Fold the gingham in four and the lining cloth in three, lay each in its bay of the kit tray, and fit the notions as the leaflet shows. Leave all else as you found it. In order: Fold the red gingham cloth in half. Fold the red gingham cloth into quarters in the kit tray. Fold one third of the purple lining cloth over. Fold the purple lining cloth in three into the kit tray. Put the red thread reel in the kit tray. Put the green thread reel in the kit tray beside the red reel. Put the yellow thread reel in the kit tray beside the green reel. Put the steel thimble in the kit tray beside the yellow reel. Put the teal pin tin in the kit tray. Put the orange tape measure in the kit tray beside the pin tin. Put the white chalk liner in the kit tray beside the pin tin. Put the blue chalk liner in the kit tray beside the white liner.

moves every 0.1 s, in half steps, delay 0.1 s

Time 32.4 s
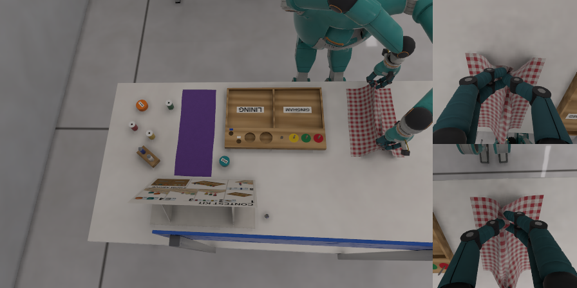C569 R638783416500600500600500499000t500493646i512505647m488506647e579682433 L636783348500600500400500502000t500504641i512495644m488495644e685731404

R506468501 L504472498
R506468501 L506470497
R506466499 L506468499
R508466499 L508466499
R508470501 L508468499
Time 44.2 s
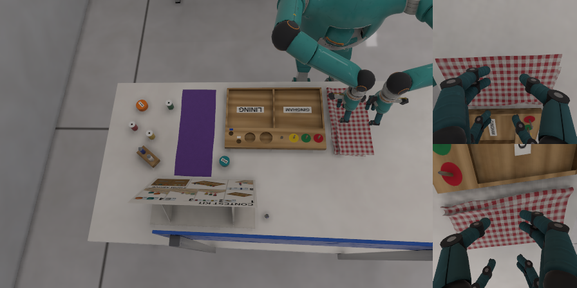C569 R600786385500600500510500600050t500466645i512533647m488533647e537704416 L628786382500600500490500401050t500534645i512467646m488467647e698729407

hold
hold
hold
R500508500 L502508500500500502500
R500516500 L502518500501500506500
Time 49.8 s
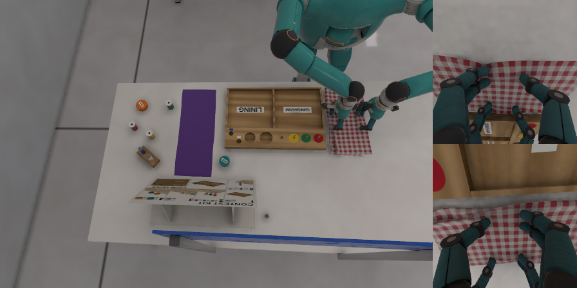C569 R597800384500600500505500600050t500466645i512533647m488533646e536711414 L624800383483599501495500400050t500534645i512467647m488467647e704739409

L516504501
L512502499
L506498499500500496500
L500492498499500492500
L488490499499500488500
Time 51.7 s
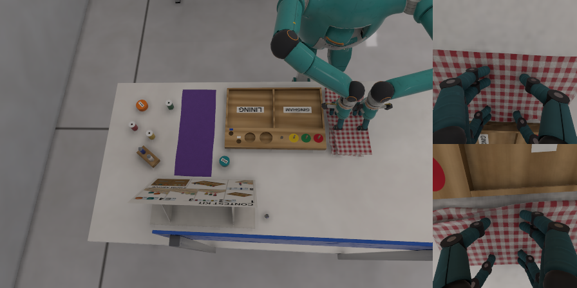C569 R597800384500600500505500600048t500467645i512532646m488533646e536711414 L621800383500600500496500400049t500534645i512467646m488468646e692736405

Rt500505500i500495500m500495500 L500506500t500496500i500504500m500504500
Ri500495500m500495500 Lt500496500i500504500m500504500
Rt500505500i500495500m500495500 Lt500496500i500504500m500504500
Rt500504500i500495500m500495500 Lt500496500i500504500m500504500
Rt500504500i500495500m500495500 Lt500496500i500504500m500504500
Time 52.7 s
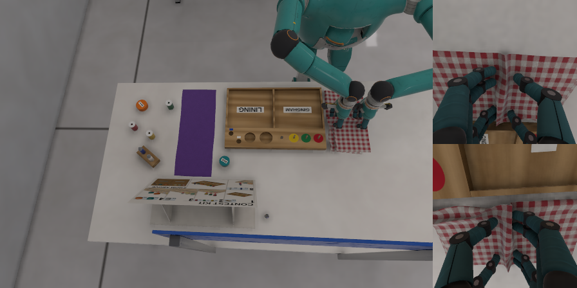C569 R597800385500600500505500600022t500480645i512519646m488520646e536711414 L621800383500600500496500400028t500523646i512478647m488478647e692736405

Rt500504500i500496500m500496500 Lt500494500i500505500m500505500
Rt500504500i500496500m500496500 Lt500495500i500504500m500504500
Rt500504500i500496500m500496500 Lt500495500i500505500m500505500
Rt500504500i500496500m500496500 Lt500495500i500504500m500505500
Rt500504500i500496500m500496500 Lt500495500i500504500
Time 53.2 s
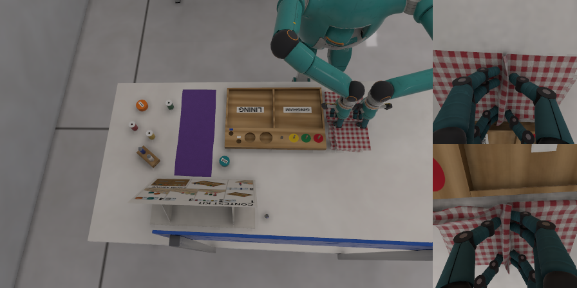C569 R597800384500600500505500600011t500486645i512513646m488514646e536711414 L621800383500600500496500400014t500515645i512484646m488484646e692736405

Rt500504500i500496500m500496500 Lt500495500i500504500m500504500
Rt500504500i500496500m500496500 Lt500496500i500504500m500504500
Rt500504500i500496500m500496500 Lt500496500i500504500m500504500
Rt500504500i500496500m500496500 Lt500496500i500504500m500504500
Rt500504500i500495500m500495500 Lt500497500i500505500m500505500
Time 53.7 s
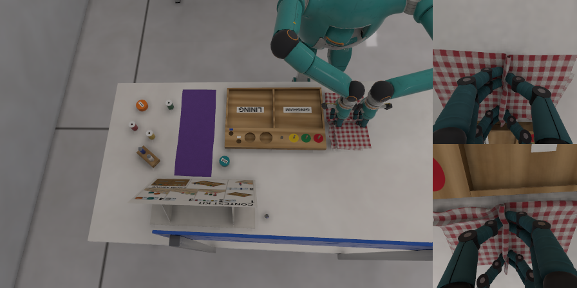C569 R597800384500600500505500600000t500491646i512508647m488509647e536711414 L621800383500600500496500400002t500509646i512490647m488490647e692736405

Rt500501500i500495500m500495500 Lt500500499i500505500m500505500
Ri500494499m500494499 Li500506500m500506500
Rt500501499i500493499m500493499 Lt500500499i500507499m500507499
Rm500493499 Li500507499m500507499
Rt500506498i500496498m500496498 Li500502499m500502499
Rt500511496i500494497m500494497 Lt500494498i500504498m500504498
R500502498t500512495i500493496m500493496 L502506498t500490496i500506497m500507497
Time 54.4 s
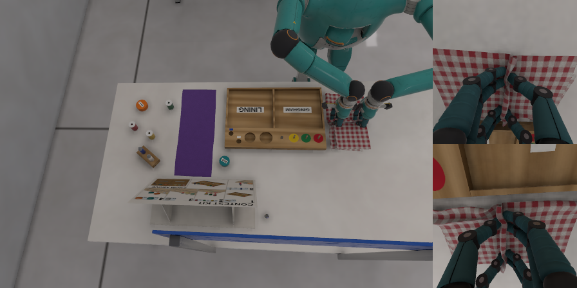C569 R597800385500600500505500600000t500489646i512505647m488506647e536711414 L621800383500600500496500400000t500512646i512494647m488494647e692736405

R500492498 L502496500t500490496i500507497
R500480498 L502484500
R498470500 L502472500
R498464502 L502466502
R498464502 L502464500
R498464500 L502464498
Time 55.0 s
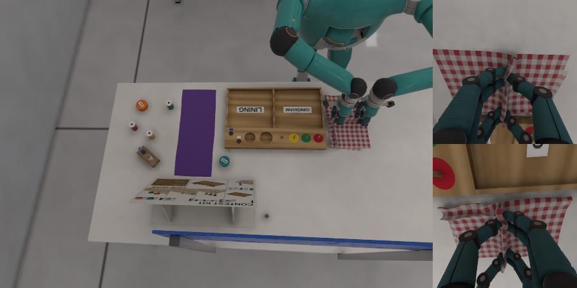C569 R598794385500600500505500600000t500490646i512505647m488506647e535708415 L621795383500600500496500400000t500511646i512495647m488495647e693734405

R498466500 L502464498
R496464498500500500500 L502464498
R496464498 L502462498
R498464498 L502464498
R498464498 L504464498
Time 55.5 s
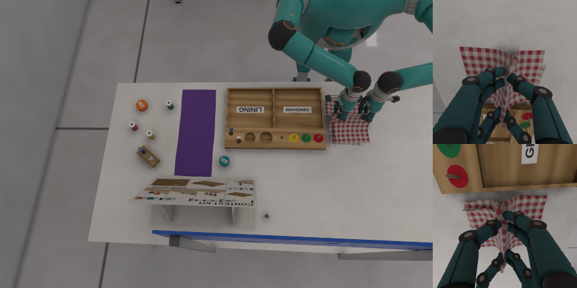C569 R597784385500600500504500600000t500490646i512505647m488506647e534703417 L621785383500600500495500400000t500511646i512495647m488494647e693729406

R498464500 L504464498e500474504
R498464500 L502462500
R498462498 L502462500
R498464498 L502464500
R498464498 L500464498
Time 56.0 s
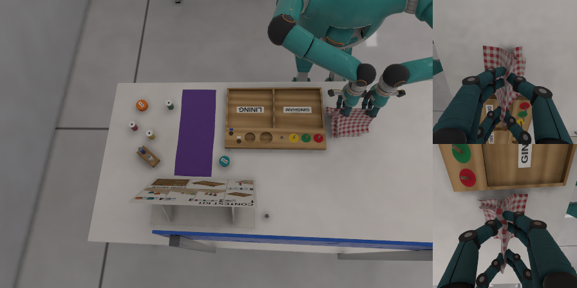C569 R597774384500600500504500600000t500490646i512505647m488506647e533699419 L621775383500600500495500400000t500511646i512495647m488494647e692723406

R496464500 L500464498
R496464498 L498464500
R496462498 L498466500
R496464498 L500468500
R496470498 L500470500
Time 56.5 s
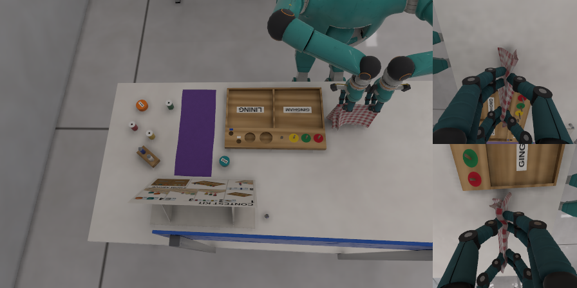C569 R597764384500600500504500600000t500490646i512505647m488506647e533696422 L621765383500600500496500400000t500511646i512495647m488494647e691718407

R496476498 L500474500
R496482500 L500480498
R496488500 L500486498
hold
hold
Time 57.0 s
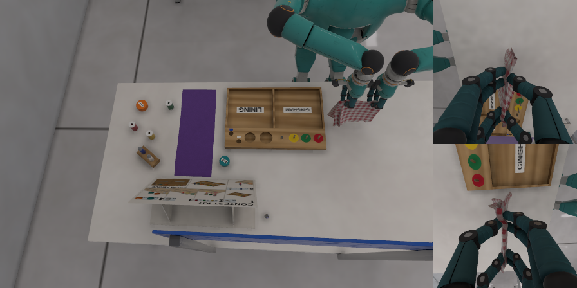C569 R596758384500600500504500600000t500490646i512505647m488506647e533694423 L620758383500600500495500400000t500511646i512495647m488494647e689715407

hold
hold
hold
hold
hold
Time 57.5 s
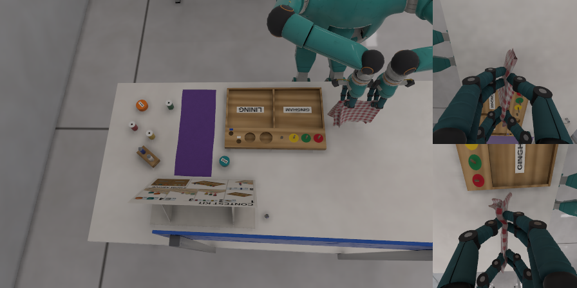C569 R596758384500600500504500600000t500490646i512505647m488506647e533694423 L620758383500600500495500400000t500511646i512495647m488494647e689715407

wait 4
R490500499e495494507 L490498501
R478498500 L480496502
R466494501 L470494501
R458494502 L464492499
R456494500 L460492500
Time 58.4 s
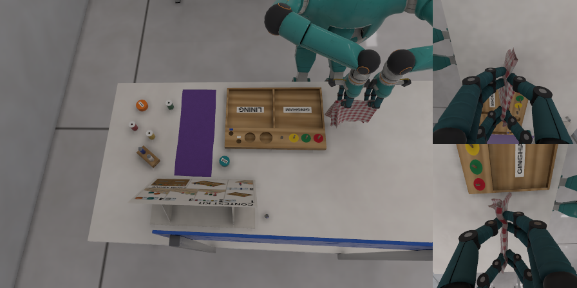C569 R592757384500600500504500600000t500490646i512505647m488506647e530693425 L616757383500600500496500400000t500511646i512495647m488494647e685714407

R456494500 L458494500
R456494500 L460496500
R456496498 L460496500
R456498498 L460496498
R456498498 L460498498
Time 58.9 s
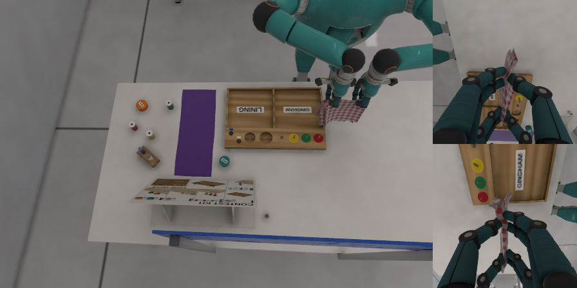C569 R581755384500600500504500600000t500490646i512505647m488506647e521693428 L605755383500600500495500400000t500511646i512495647m488494647e674713406

R456498498 L460500498
R454500498 L460502500
R454502498 L458502498
R453502496e476502518 L457502496
R453502494 L459502496
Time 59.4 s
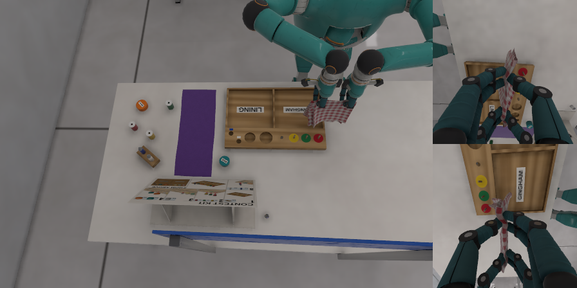C569 R569755383500600500504500600000t500490646i512505647m488506647e512695432 L593755382500600500495500400000t500511646i512495647m488494647e662713406

R453502494 L459502494
R455504494 L459502492
R457506494 L459506492
R457506494 L459506494
R455508494 L459508494
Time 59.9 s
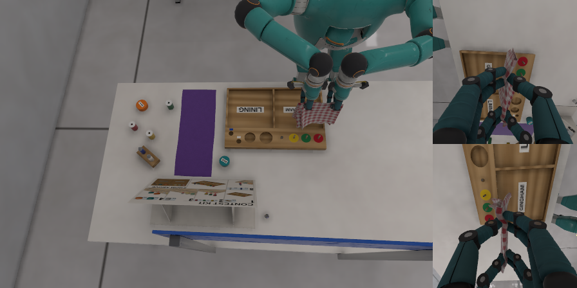C569 R558755382500600500504500600000t500490646i512505647m488506647e506697436 L582756381500600500496500400000t500511646i512495647m488494647e649713409

R455510494 L461510491
R459514494 L463514489
R467518493 L469520491
R475522492 L479522492
R483520491 L487520493
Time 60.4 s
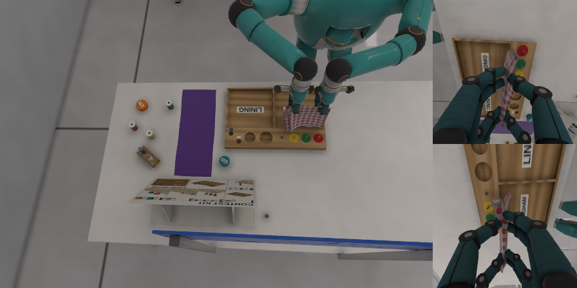C569 R547758380500600500504500600000t500490646i512505647m488506647e501700439 L571759379500600500496500400000t500511646i512495647m488494647e636715413

R487514493 L491516495
R492508497500500500500
L500504498
hold
hold
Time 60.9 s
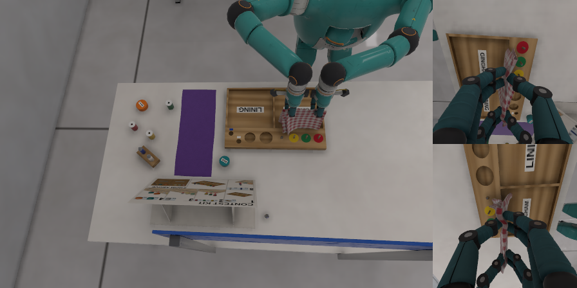C569 R545761379500600500504500600000t500490646i512505647m488506647e500702439 L569762378500600500495500400000t500511646i512495647m488494647e633717414

hold
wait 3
R500508500 L504508502
R502514504 L506514503
R505518508 L509520507
R505520510498500500500e497498506 L507520511
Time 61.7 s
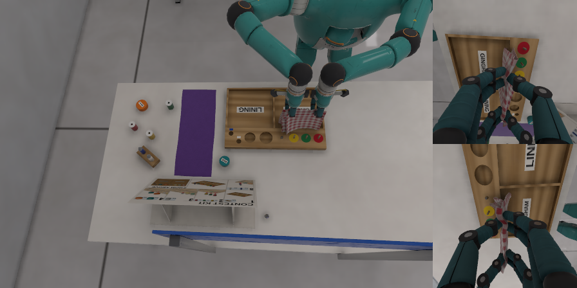C569 R545763380500600500504500600000t500490646i512505647m488506647e500702439 L569764379500600500495500400000t500511646i512495647m488494647e634717413

R503518516496500500500 L505518516498500500500
R500514522496500500500 L504516520496500500500
R500512526496500500500 L502512524496500500500
R500512526496500500500 L502512526496500500500
R500510524 L502512526496498498500
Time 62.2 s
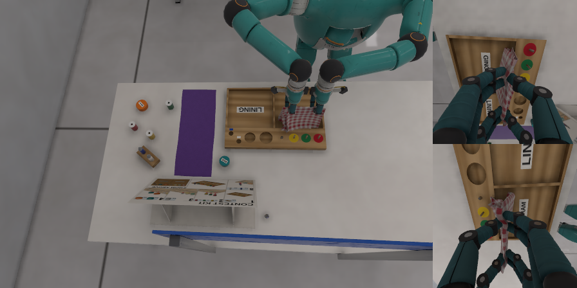C569 R546768385500600497504503600000t500490646i512505647m488506647e497702442 L570768384500600497495497400000t500511646i512495647m488494647e640719410

R502512524498500500500 L502514526
R502514524496500500500 L504514524498500500500
R500514524 L504516522496500500500
R500514524496500500500 L504516522496500500500
R500516522 L504514522
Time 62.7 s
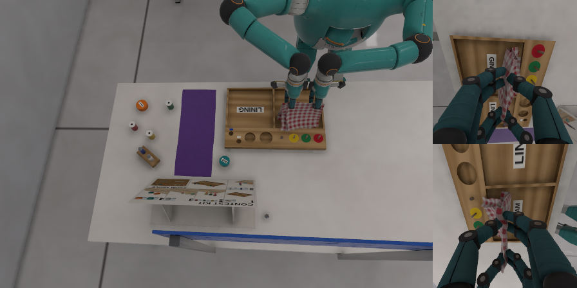C569 R547771392500600494504506600000t500490646i512505647m488506647e494703446 L571771391500600493496493400000t500511646i512495647m488495647e643719409

R502516522498502500500 L504514522498500500500
R502516522496502500500 L502516522496500500500
R500516522496500500500 L502518522
R500518522 L500518522498500500500e504498498
R500518520496500498500 L500520520496500500500
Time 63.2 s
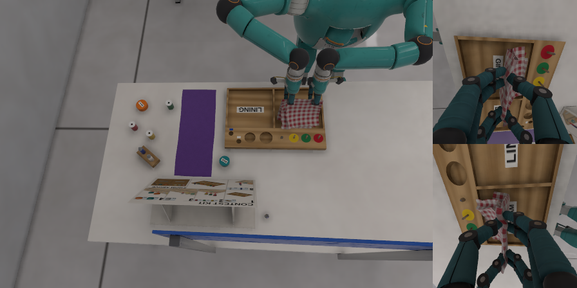C569 R547775398499600491504509599000t500490646i512505647m488506647e491705450 L571776397499600491495491401000t500511646i512495647m488495647e646720408

R500518520 L502518520496500500500
R500518520496500500500 L502518522
R500518520 L502520520498500500500
R500520518498500500500 L502522518496500498500
R499522516498500500500 L502522518
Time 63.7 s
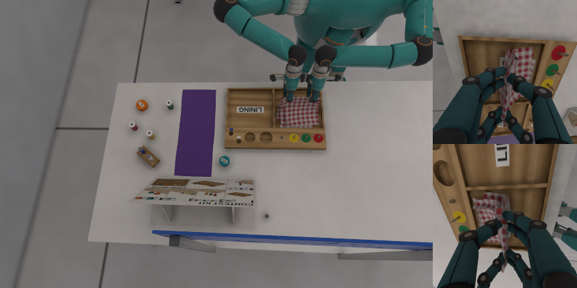C569 R547780403500599487504513599000t500490646i512505647m488506647e488707453 L571781402499599488495488401000t500511646i512495647m488495647e646721408

R499522516496500500500e497500506 L502522518498500500500
R499520516 L501522516496500500500
R499520516496500500500 L501522514
R499524516 L503524514498500500500
R499524514498500500500 L503524514498500500500
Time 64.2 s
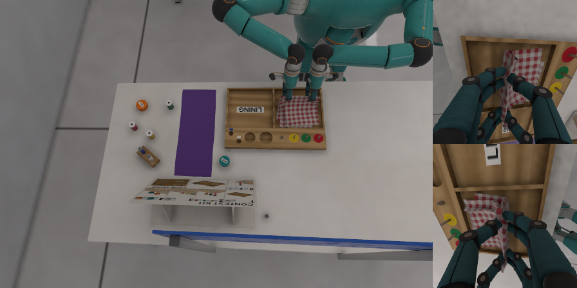C569 R547786408499599484504516599000t500490646i512505647m488506647e486708455 L571787406499599485495485401000t500511646i512495647m488495647e646723407

R501522514498500500500 L501524514496500500500
R499522514496500500500 L501522516
R497524514 L501522516
R499522512 L501520512498500500500
R501518510 L501518508
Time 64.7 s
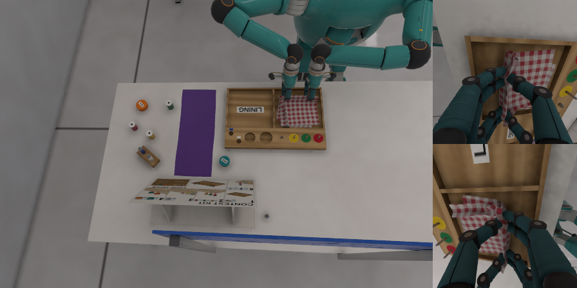C569 R547792411499598482504518598000t500490646i512505647m488506647e485710455 L571793410499598482495482402000t500511646i512495647m488495647e645725407

R501514506498500500500 L503516506
R498510504 L503512506
R498506502
hold
hold
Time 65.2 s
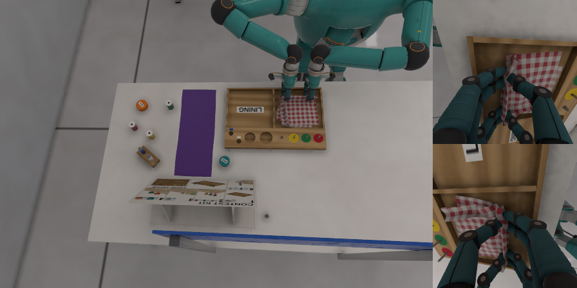C569 R547795413499598481504519598000t500490646i512505647m488506647e485711455 L572796412499598482495481402000t500511646i512495647m488495647e645727407

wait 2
R498498504 L502500504
R497496510 L503498510
R497496510 L501496510
R499496508 L501494510
R498498504 L503496506
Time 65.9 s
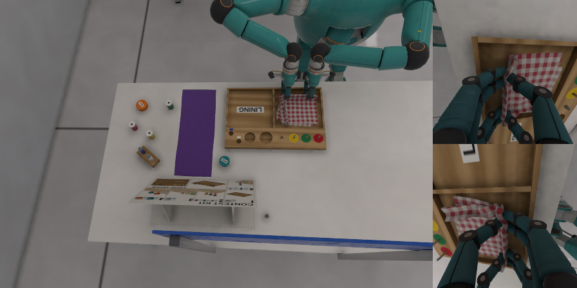C569 R547795415500598481504519598000t500490646i512505647m488506647e484712456 L572795413499598482495481402000t500511646i512495647m488495647e644726407

hold
R498500500
hold
Rt500510496i500493497m500493497 Li500506497
R498498500t500503498i500500499m500500499 L502500500t500498498i500499499m500500498
R498496502t500490500i500514500m500513500 L502498502t500510499i500486500m500487499
R498496504t500481500i500523500m500522500e508478501 L502498504t500518500i500478500m500478500
R500498504t500480500i500522500m500521500e514464501 L498496504t500518500i500479500m500478500
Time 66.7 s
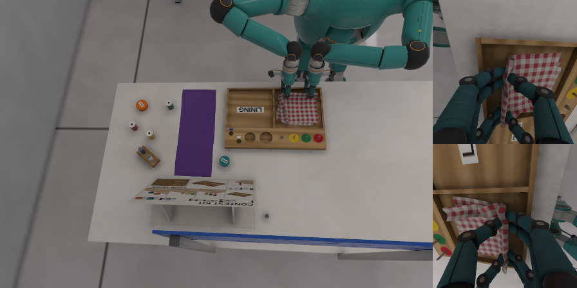C569 R547794415499598481504519598008t500486646i512511647m488512647e484712457 L572795414499598482495482402009t500515645i512489646m488489646e644726407

R500496504502500500500 L498496504t500511500m500486500
R500494504504500500500t500495499 L498494504504500500500
R500488504506500499500 L498488504506500499500
R500482502510500499500 L500482502508500499500
R500474502512500501500 L500474502512500499500
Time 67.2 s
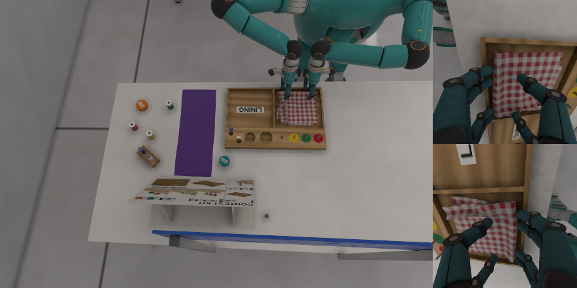C569 R547792417500599484504516599042t500470645i512529647m488529647e486707457 L572792416499599485495485401042t500530645i512471646m488471647e644726407

R500466500512500501500e500502502 L502466500514500499500
R496460496514500499500 L504458496514500499500
R491456495514500499500 L505452491512500499500
R493448489512500499500 L507446485510500499500
R492446483510500499500 L508448481510500499500
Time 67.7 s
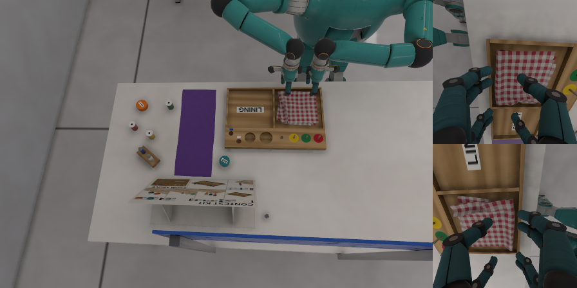C569 R546781416500600497504503600042t500470645i512529647m488529647e486706459 L573781415500600496495496400042t500530645i512471646m488471647e647723407

R494450476 L508454475
R494458476 L504460474
R496470480 L502470480
R499480486 L499478488
L499490494
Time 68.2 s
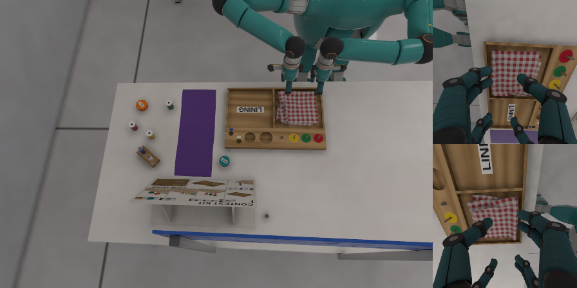C569 R545770411500600500504500600042t500470645i512529647m488529647e487703458 L574770409500600500495500400042t500530645i512471646m488471647e649718407

R500498498
hold
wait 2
B500498500
B500495500
B500492500
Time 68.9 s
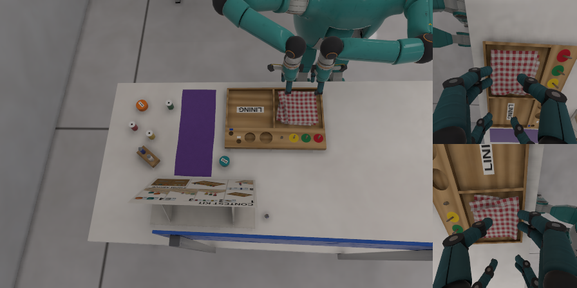C569 R544769410500600500504500600042t500470645i512529647m488529647e487703458 L574770408500600500495500400042t500530645i512471646m488471647e648718408

B500490500
B500488500
B500486500
B500484500
B500481500
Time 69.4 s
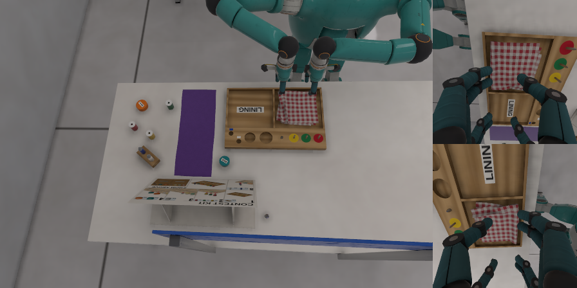C569 R538769411500600500504500600042t500470645i512529647m488529647e481703458 L567770409500600500495500400042t500530645i512471646m488471647e642718408

B500479500
B501477500
B501475500
B500473500
B500471500
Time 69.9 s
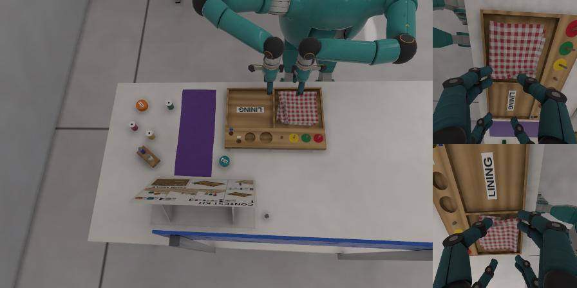C569 R525769411500600500504500600042t500470645i512529647m488529647e469703458 L555770409500600500495500400042t500530645i512471646m488471647e630718408

B500470500
B500469500
B500467500
B501465500
B501464500
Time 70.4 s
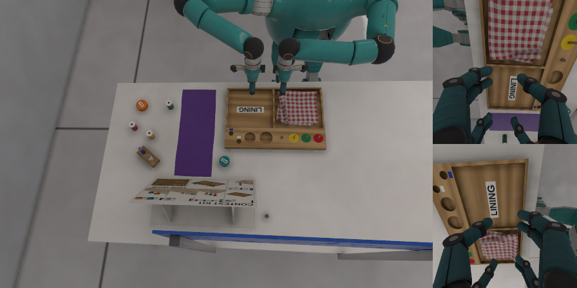C569 R508769412500600500504500600042t500470645i512529647m488529647e453703459 L537770410500600500495500400042t500530645i512471646m488471647e614718409

B500463500
B500463500
B500462500
B500461500
B500461500
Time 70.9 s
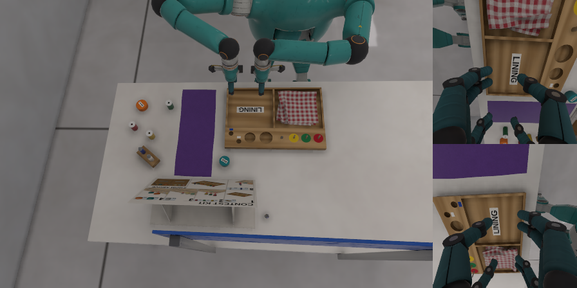C569 R487769412500600500504500600042t500470645i512529647m488529647e432703460 L517770411500600500495500400042t500530645i512471646m488471647e593718410

B501460500
B501460500
B500460500
B500460500
L500498500 B500461500
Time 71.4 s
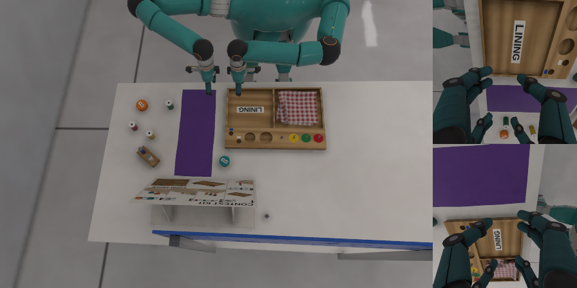C569 R465769413500600500504500600042t500470645i512529647m488529647e410703461 L495770411500600500495500400042t500530645i512471646m488471647e571718410

B500462499
B501462500
B501463500
B500464500
B500465500
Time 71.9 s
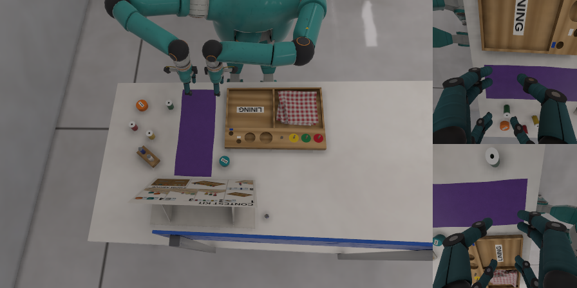C569 R444769414500600500504500600042t500470645i512529647m488529647e389703461 L473770412500600500495500400042t500530645i512471646m488471647e550718411

B500466500
B500467500
B500468500
B501470500
B501472500
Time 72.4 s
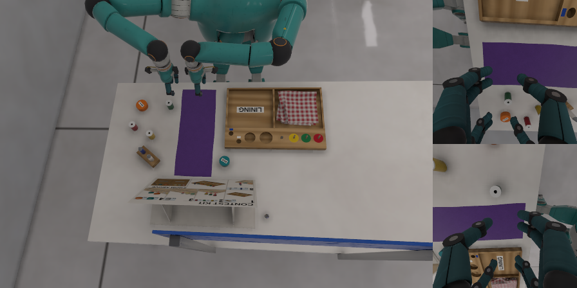C569 R426769415500600500504500600042t500470645i512529647m488529647e370703462 L455769413500600500495500400042t500530645i512471646m488471647e531718412

B500474500
B500476500
B500477500
B500479500
B500482500
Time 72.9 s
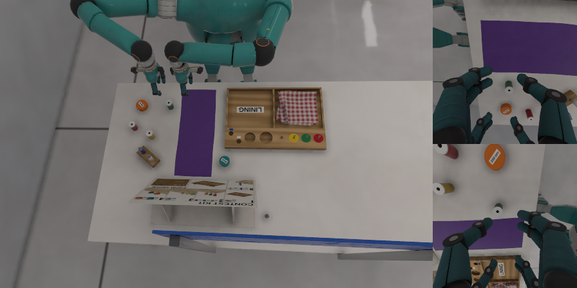C569 R412769415500600500504500600042t500470645i512529647m488529647e356703463 L442769413500600500495500400042t500530645i512471646m488471647e517718412

B500484500
B500486500
B500489500
B500491500
B500494500
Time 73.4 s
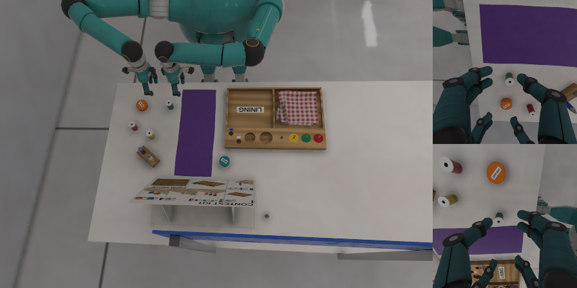C569 R404769416500600500504500600042t500470645i512529647m488529647e348703463 L434770414500600500495500400042t500530645i512471646m488471647e509718413

B500496500
hold
hold
hold
R513500493t500496501i500504500m500504500 L511500493t500504500i500496500m500496500
